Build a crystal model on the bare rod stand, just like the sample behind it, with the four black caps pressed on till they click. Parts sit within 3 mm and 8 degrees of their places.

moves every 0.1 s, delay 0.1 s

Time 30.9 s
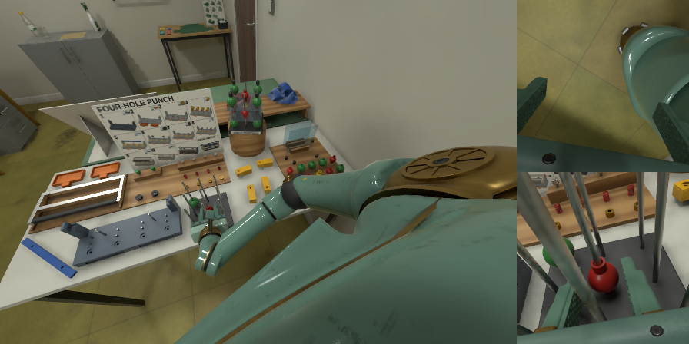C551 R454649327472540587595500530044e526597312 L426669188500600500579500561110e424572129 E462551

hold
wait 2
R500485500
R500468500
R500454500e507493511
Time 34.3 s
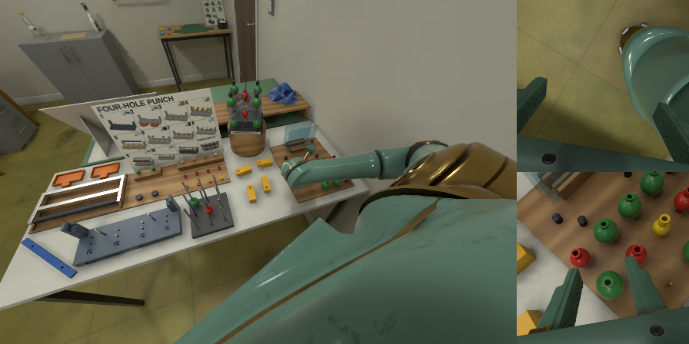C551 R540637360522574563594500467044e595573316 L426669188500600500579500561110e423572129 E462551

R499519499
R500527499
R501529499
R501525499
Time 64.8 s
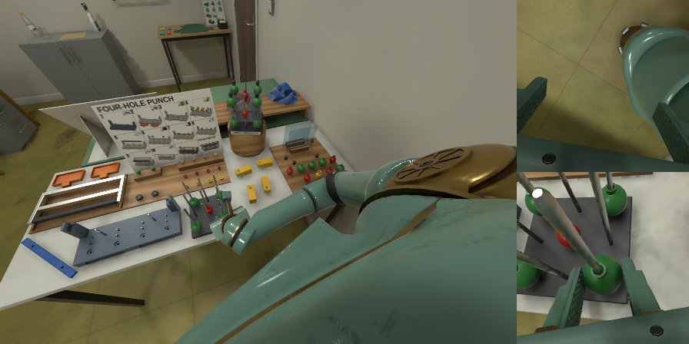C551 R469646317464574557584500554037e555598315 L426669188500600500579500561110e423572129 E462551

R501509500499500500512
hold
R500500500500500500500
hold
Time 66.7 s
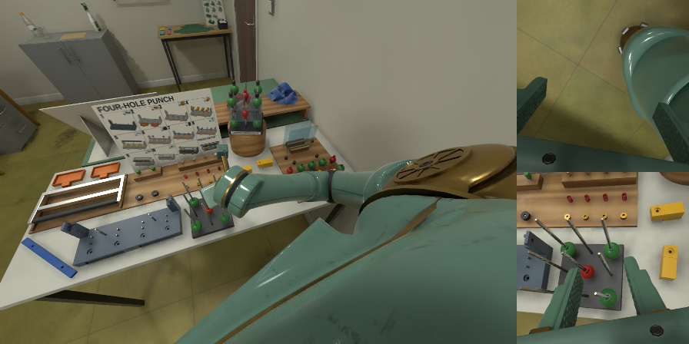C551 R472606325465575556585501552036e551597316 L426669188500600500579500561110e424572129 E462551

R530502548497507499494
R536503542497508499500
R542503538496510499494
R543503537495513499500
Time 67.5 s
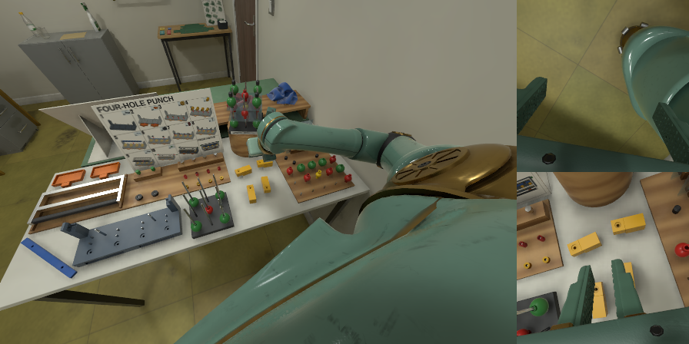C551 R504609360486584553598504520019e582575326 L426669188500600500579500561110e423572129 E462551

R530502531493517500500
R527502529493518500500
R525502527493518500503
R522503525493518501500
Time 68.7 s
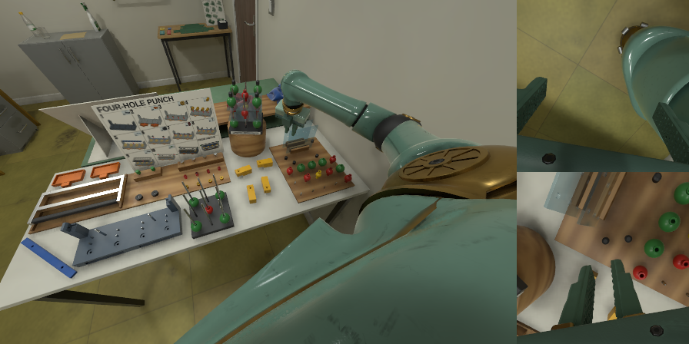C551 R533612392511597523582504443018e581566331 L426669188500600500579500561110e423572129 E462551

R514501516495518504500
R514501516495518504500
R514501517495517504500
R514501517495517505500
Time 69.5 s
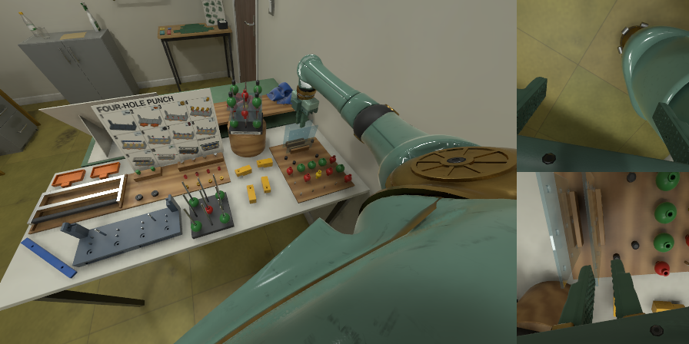C551 R545614406503600502541501409018e570563337 L426669188500600500579500561110e423572129 E462551

R506500508499509502500
R503500504
R501499501500501500500
hold
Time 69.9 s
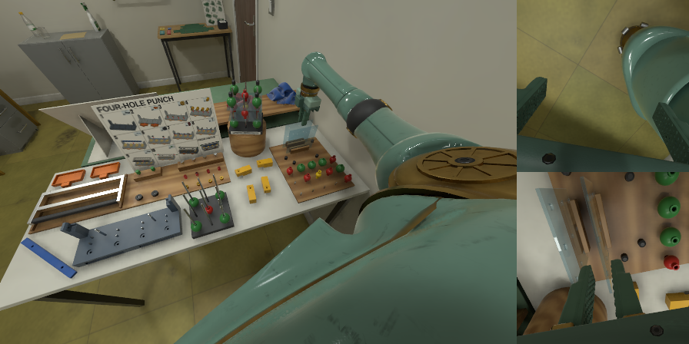C551 R547614409500600500531500405018e565561339 L426669188500600500579500561110e423572129 E462551

hold
R500508500
R500516500
R500520499
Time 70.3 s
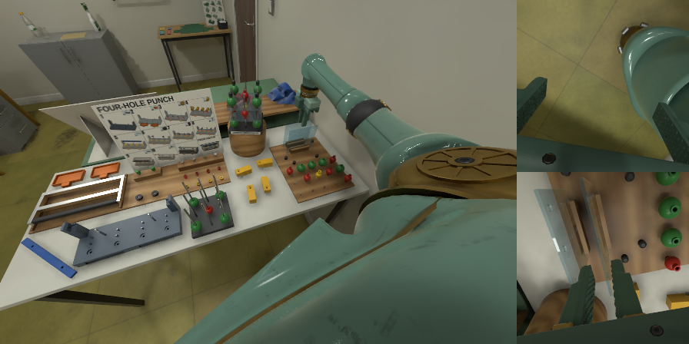C551 R547616409500600500531500405018e565561339 L426669188500600500579500561110e423572129 E462551

R500521499
R500518500
R500513500
R500507500
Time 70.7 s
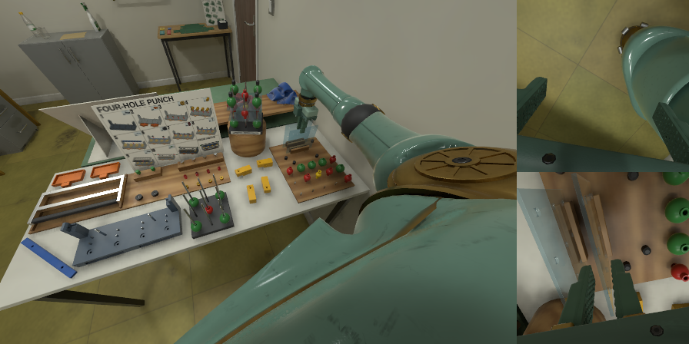C551 R547624409500600500531500405018e563564338 L426669188500600500579500561110e423572129 E462551

R500504500
hold
hold
R500500500500500500481
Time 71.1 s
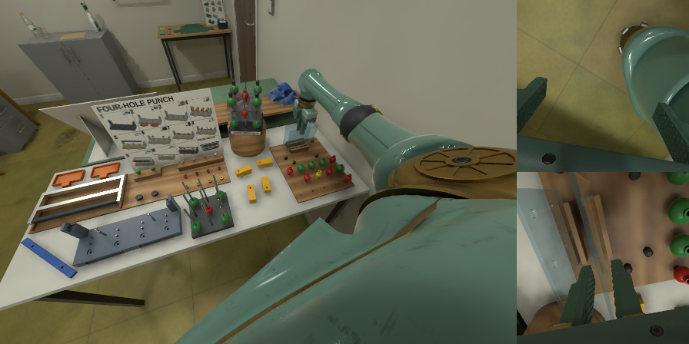C551 R547626409500600500531500405018e562565338 L426669188500600500579500561110e423572129 E462551

R500500500
hold
hold
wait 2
R500489500
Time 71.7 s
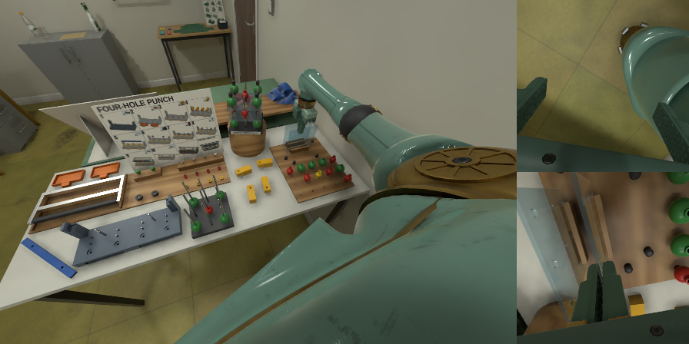C551 R547626409500600500531500405003e562565338 L426669188500600500579500561110e423572129 E462551

R500479500
R500472499
R500471499
R500473500
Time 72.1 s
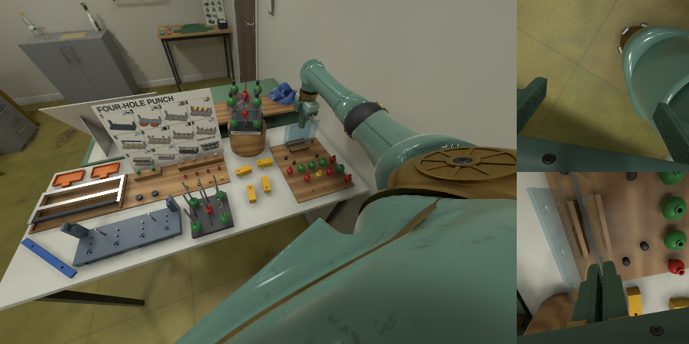C551 R547617409500600500531500405003e564563339 L426669188500600500579500561110e423572129 E462551

R500477500
R500486499
hold
R500499500
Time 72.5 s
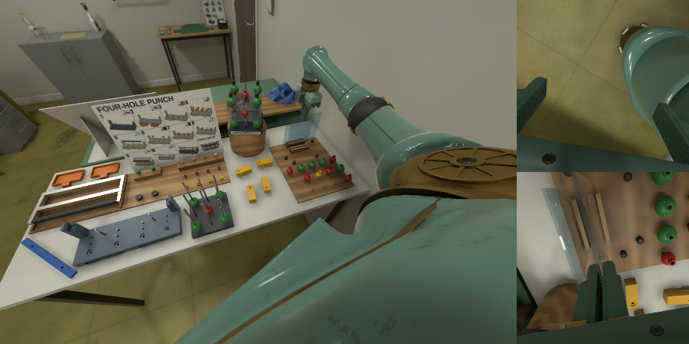C551 R547610409500600500531500405003e566560339 L426669188500600500579500561110e423572129 E462551

hold
hold
B496505500
B488512500
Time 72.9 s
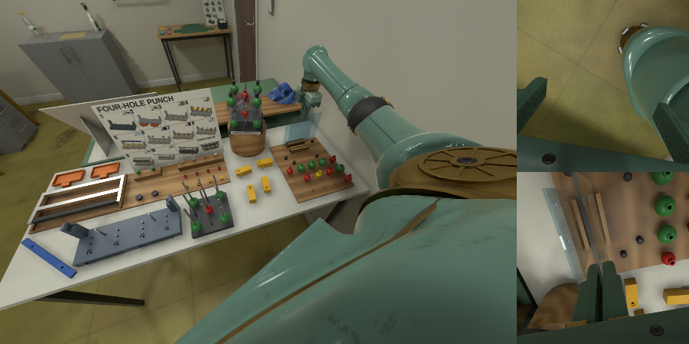C551 R547610409500600500531500405003e565560339 L426669187500600500579500561110e423572129 E462551

B481520500
B476526501
B473530501
B472530501
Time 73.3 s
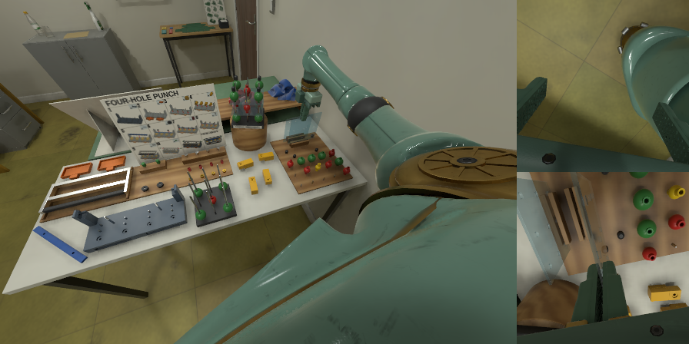C551 R547610409500600500531500405003e566560342 L426669188500600500579500561110e424572131 E462551

B475527501
B479523501
B486516500
B493507500
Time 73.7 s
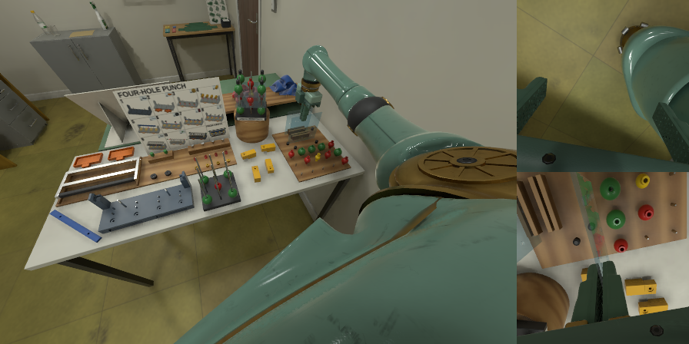C551 R547609409500600500531500405003e566560341 L426669188500600500579500561110e424572130 E462551

hold
hold
hold
hold
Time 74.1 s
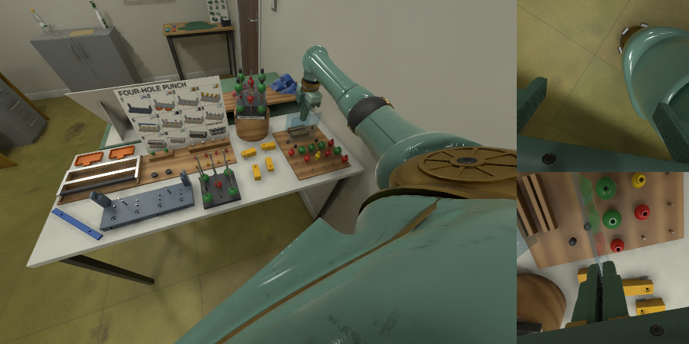C551 R547610409500600500531500405003e565560339 L425669187500600500579500561110e423572128 E462551

hold
hold
hold
hold
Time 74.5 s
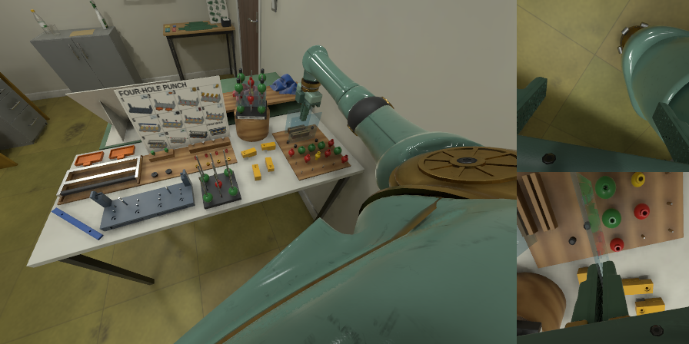C551 R547610409500600500531500405003e565560339 L426669188500600500579500561110e423572128 E462551

hold
R487499497505500501500
R474499493510500503500
R463499488513500505500
R456498486515500506500
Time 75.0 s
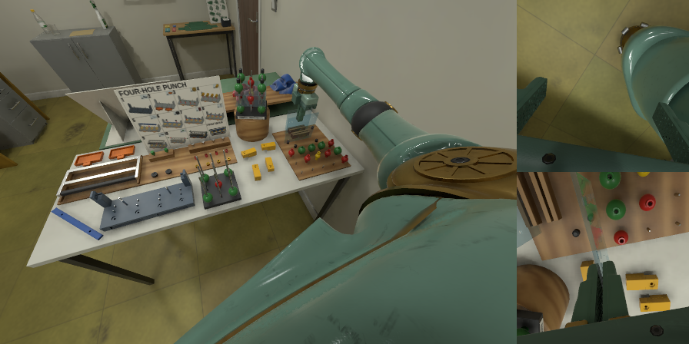C551 R542610407498600507531508405003e569563337 L426669187500600500579500561110e423572128 E462551

R452498485517500506500
R451498484518500507500
R453497482517500507500
R455496481517500507500
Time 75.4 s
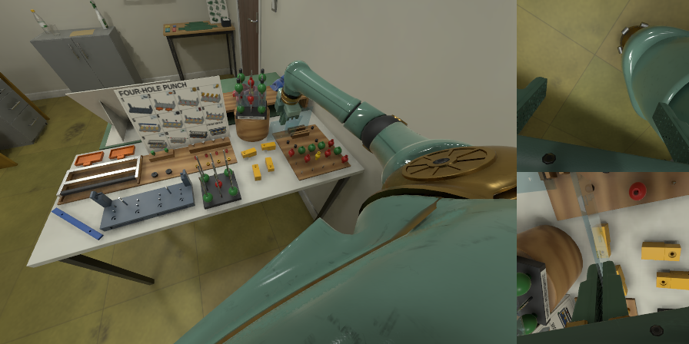C551 R522609402490594532529533410003e576569332 L426669188500600500579500561110e423572129 E462551

R456496479517500506500
R457497477518500506500
R459496476518500506500
R461495474517499506500
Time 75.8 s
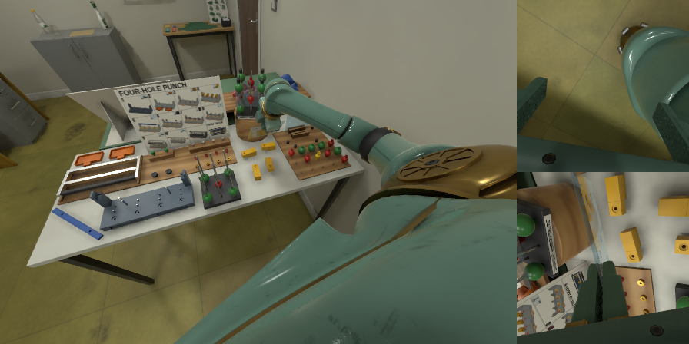C551 R503608393483582555525558422003e575575329 L426669188500600500579500561110e423572129 E462551

R464496472517499506500e485526487
R466496470518500506500
R467496468518500506500
R469495466518500506500
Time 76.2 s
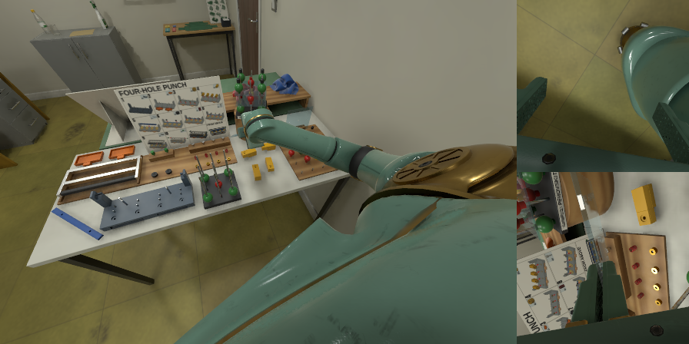C551 R487606381476563574519578440003e569586323 L426669188500600500579500561110e423572129 E462551

R470495464518500506500
R471495462518500506500
R473495461518500505500e479519481
R475495459518500505500e479517481
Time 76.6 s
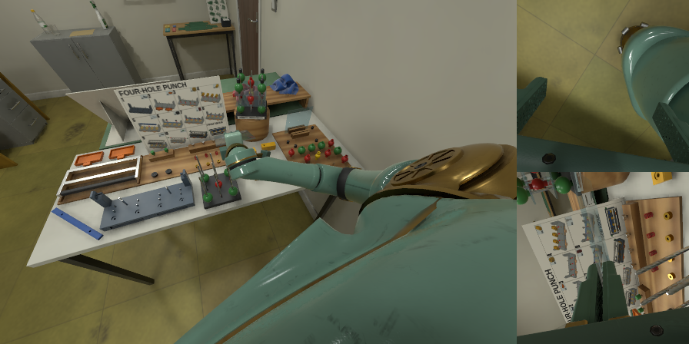C551 R474604366472539588511592463003e560597315 L426669188500600500579500561110e423572129 E462551

R477495458518500506500e479516480
R478497458517500506500e479514480
R481507463515500504500
R484518470512500503500
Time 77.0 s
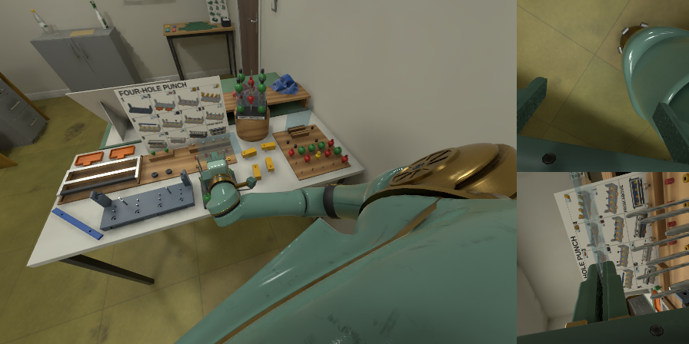C551 R463602348470513595503599488003e551604307 L426669188500600500579500561110e423572129 E462551

R491524482507500502500
R498521494503500501500
R501513499
hold
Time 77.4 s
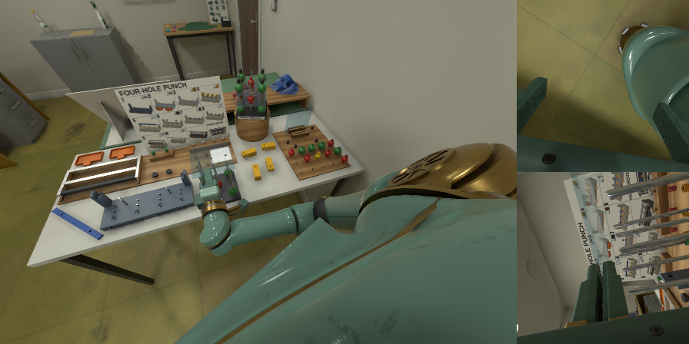C551 R459611340471500596500600500003e546607300 L426669188500600500579500561110e424572129 E462551

R500500500
hold
R500500500
R499502500
R498504499500499500500
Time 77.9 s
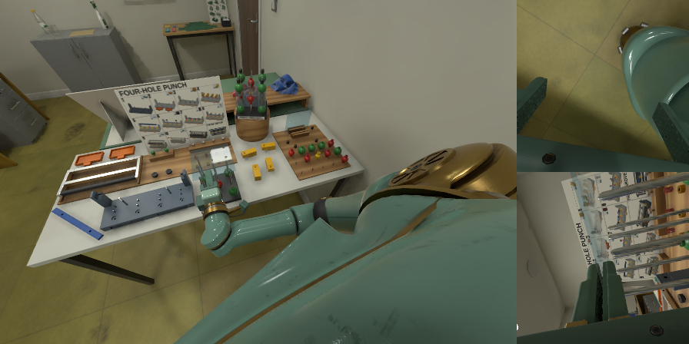C551 R459612340470500596500600500003e546608300 L426669188500600500579500561110e424572129 E462551

R498504499
R500504500
R500505500
R500505500
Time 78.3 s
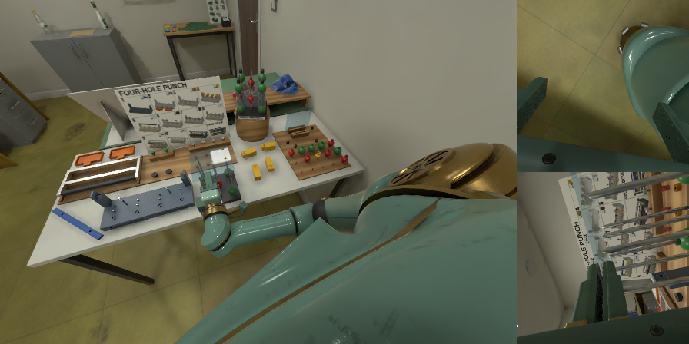C551 R458614340470500595500600499003e546608300 L426669188500600500579500561110e424572129 E462551

R500505500
hold
hold
hold
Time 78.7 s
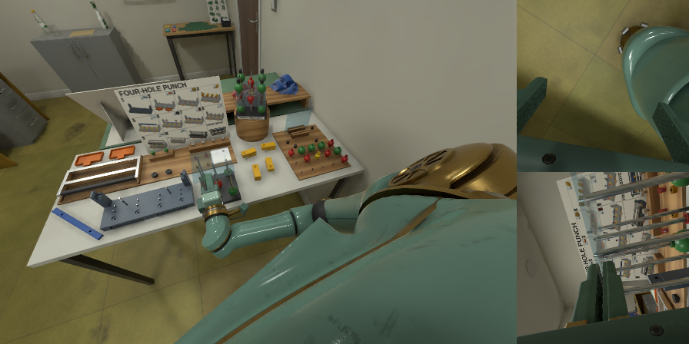C551 R458616340470500595500600500003e546608299 L426669188500600500579500561110e423572129 E462551

R500510499
R500520499
R500526499e496501497
R500528499e494501497
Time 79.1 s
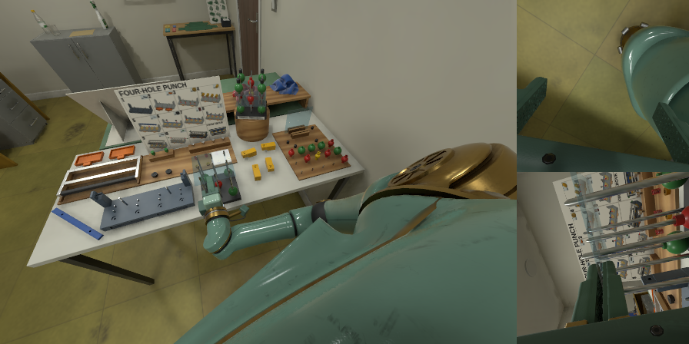C551 R458620340470500595500600500003e545608298 L426669188500600500579500561110e423572129 E462551

R500529500e494502495
R500529500e493503494
R500526500
R500521499
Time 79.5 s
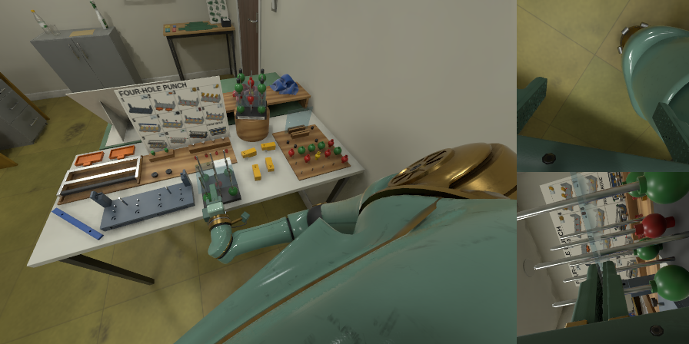C551 R458633340470500595500600500003e543609296 L426669188500600500579500561110e423572129 E462551

R500517499
R500512499
R500507500
R500503500500500500514
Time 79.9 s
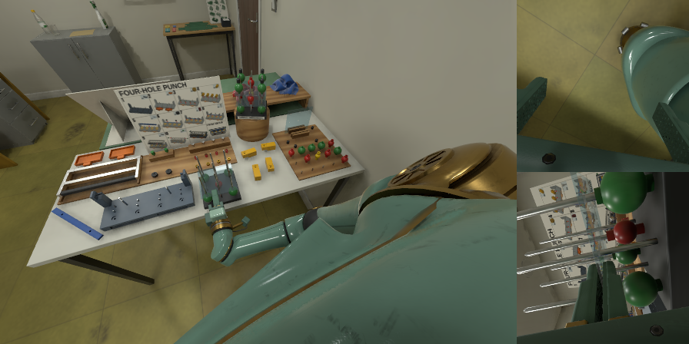C551 R458641340470500595500600500003e540610294 L426669188500600500579500561110e423572129 E462551

R500501500500500500508
hold
hold
hold
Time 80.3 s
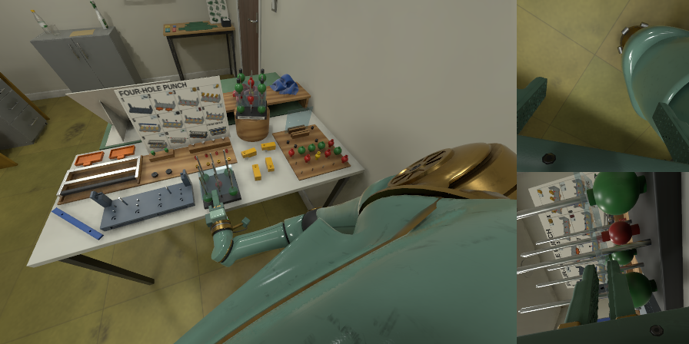C551 R458642340470500595500600500011e540610293 L426669188500600500579500561110e423572129 E462551

hold
R503500490
R506500480
R508500476
R508499480500500500503
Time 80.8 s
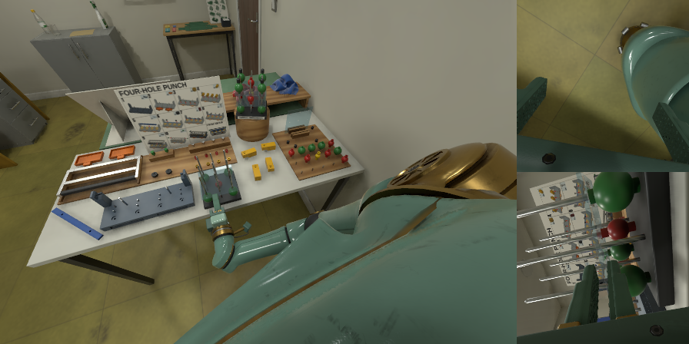C551 R460642334470501595500600499011e541611291 L426669188500600500579500561110e423572129 E462551

R514499492501502496500
R522499504501504491507
R530498512500506487500e521498508
R536498516500507485504e524496510
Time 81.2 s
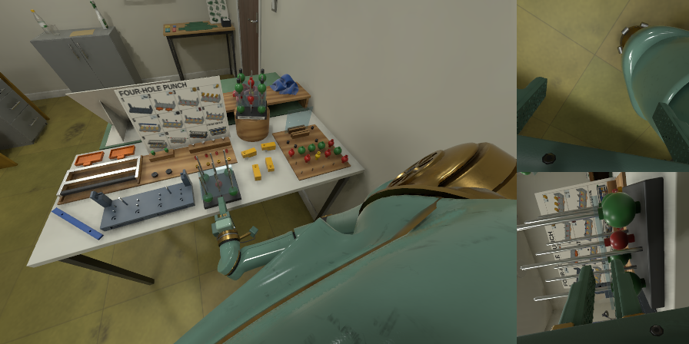C551 R467641332474503596509600500018e547612289 L426669188500600500579500561110e424572129 E462551

R539497517500508484500e526495509
R540497518499508483505
R539498518498507483500
R539498519498507483504
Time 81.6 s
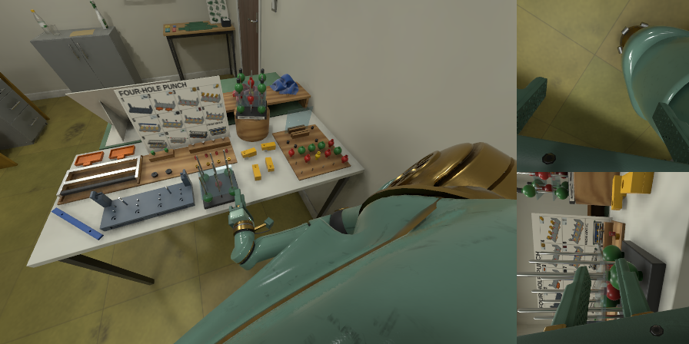C551 R484640339485509598533594496027e558610293 L426669188500600500579500561110e423572129 E462551

R538498519498507483500
R536497520497506483505
R535498522496506483500e519489512
R534497524496506483500e517488514
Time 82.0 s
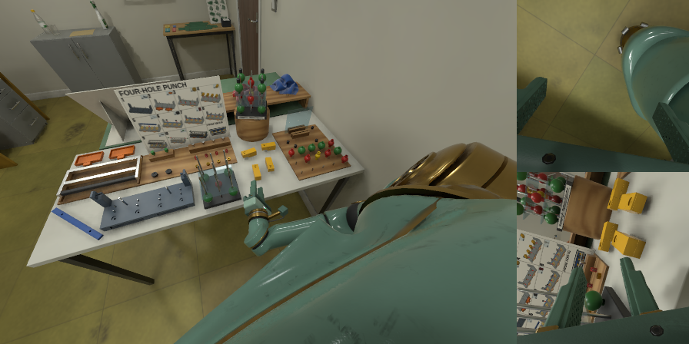C551 R500639348497516599555582488036e568606296 L426669188500600500579500561110e423572129 E462551

R533497526495506484500e515487513
R532496528495506484503e514487513
R530497529494505484500e511487514
R528498531493505483500e509487516
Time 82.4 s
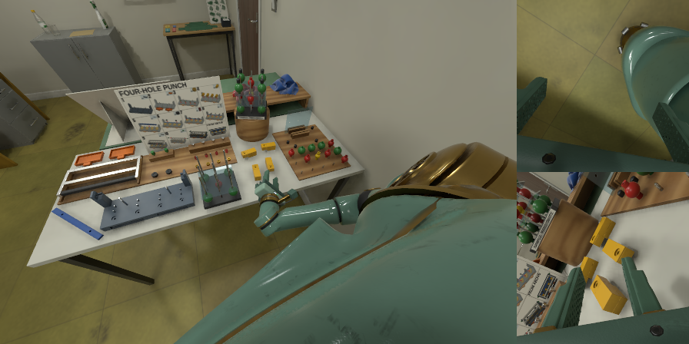C551 R515638359510522597572565477039e575600302 L426669188500600500579500561110e423572129 E462551

R526497533493505484500e507486517
R525497533492504484500e505485517
R525497535491504484500e503484518
R524497537491504485500
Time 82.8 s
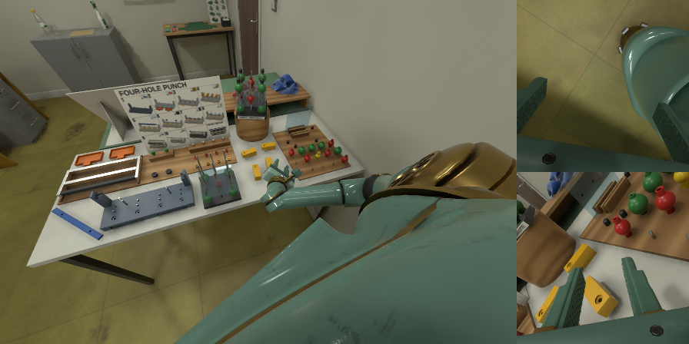C551 R526637373523529593584542466039e579594309 L426669188500600500579500561110e423572129 E462551

R522497539490503485500
R521497540489503486500
R520497541489503486500
R519497540490502487500
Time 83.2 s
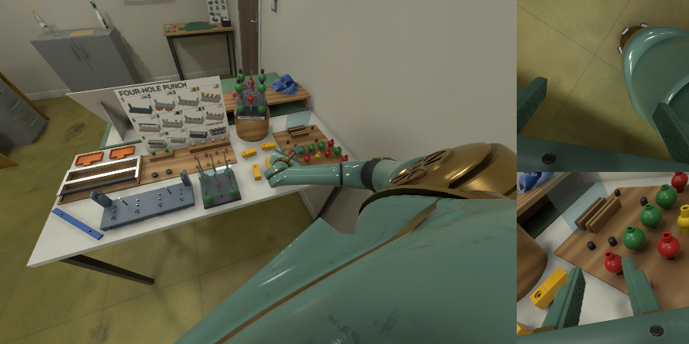C551 R536636390535536586589517457039e578588317 L426669188500600500579500561110e423572129 E462551

R514498531491501490500
R509498520494501494500
R504499509497500497500
hold
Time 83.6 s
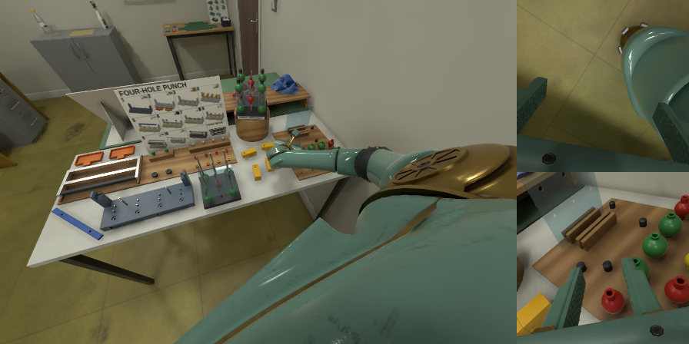C551 R541636402542541581589501454039e575584323 L426669188500600500579500561110e423572129 E462551

hold
hold
hold
R500509500
R500519500
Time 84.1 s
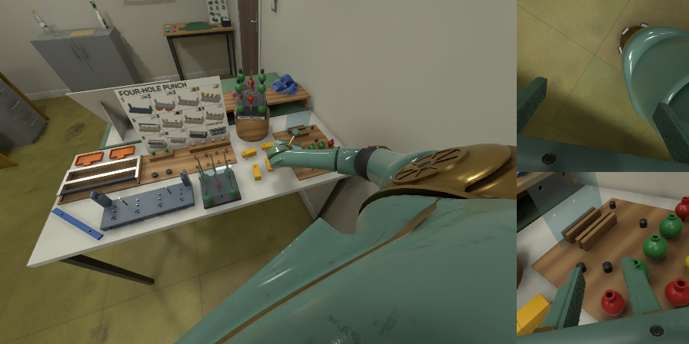C551 R541636402541541581589500455039e574583323 L426669188500600500579500561110e423572129 E462551

R500527500
R500530500
R500525499
R500517499
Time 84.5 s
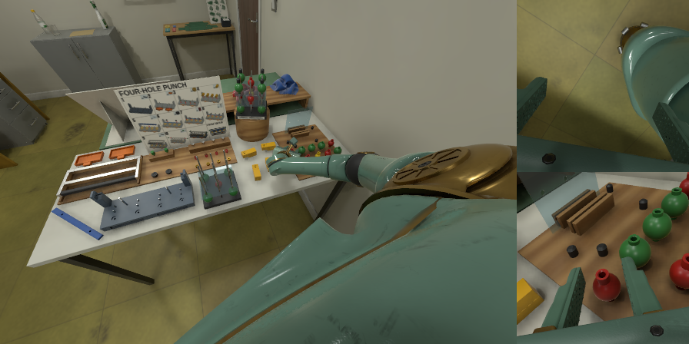C551 R541648403542541581589500454039e569587322 L426669188500600500579500561110e423572129 E462551

R500509499
R500504500
hold
hold
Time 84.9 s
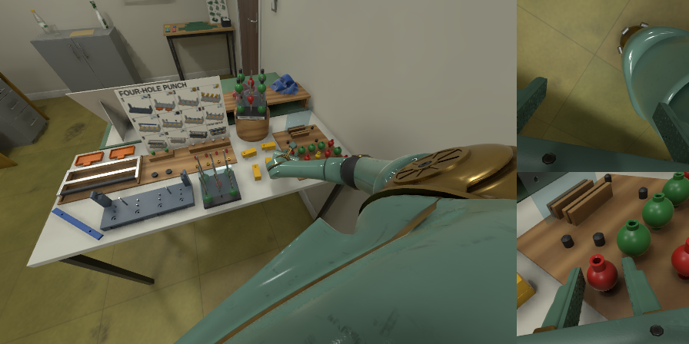C551 R541651402541541581589500455039e567589321 L426669188500600500579500561110e423572129 E462551

R500499500500500500482
hold
hold
hold
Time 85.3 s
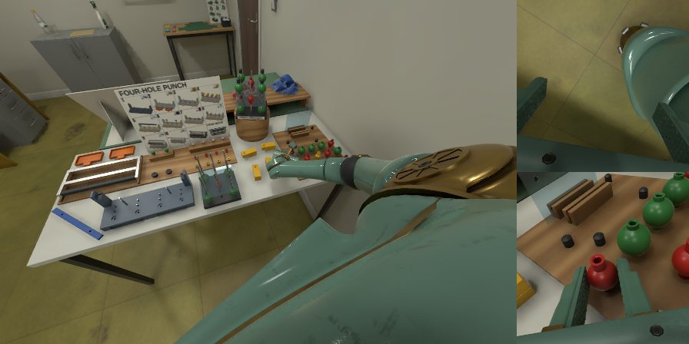C551 R541651403541541581589500455029e566589321 L426669188500600500579500561110e423572129 E462551

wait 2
R500486500
R500470500e516487506
R500457500
R499449500
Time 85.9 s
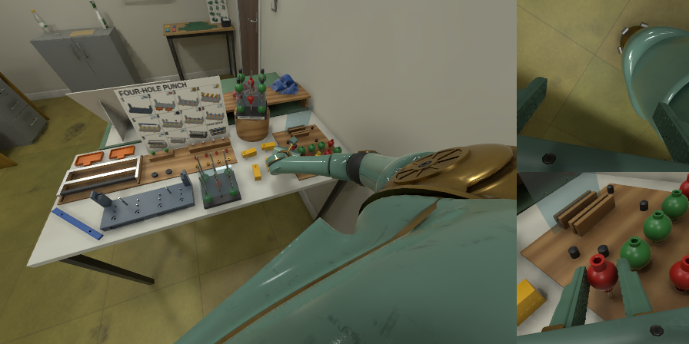C551 R541643402541541581589500455029e570587322 L426669188500600500579500561110e423572129 E462551

R497445499
R494447497500499500500
R484455491500497500500
R473464485501495500500
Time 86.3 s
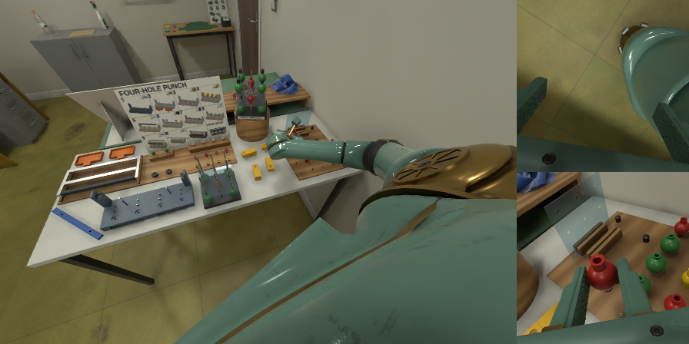C551 R539621401540541582590500456029e578579324 L426669188500600500579500561110e423572129 E462551

R462477480501492499500
R454488476500490499500e484510501
R451493474500490500500e479512501
R451493474500490501500
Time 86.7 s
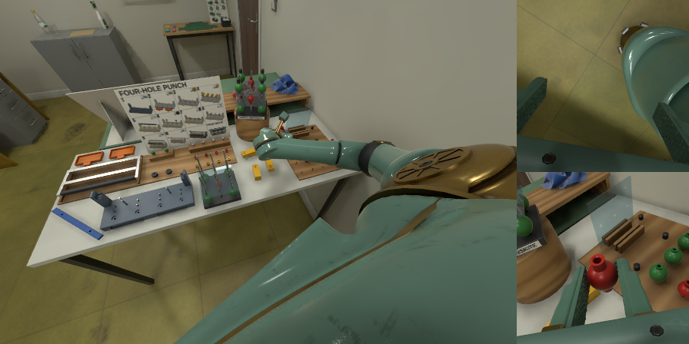C551 R522612392530541586595500467029e575581325 L426669188500600500579500561110e423572129 E462551

R451494473500490500500
R451494473500489500500
R451494473501489500500
R451494473500490500500
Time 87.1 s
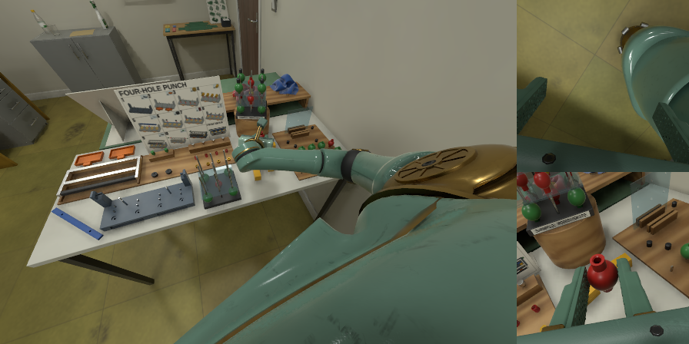C551 R501610381516541590598500482029e565587324 L426669188500600500579500561110e423572129 E462551

R451492473500490501500
R452492473500489500500e470505499
R452493473500489500500e469503499
R451493473500489500500e467503497
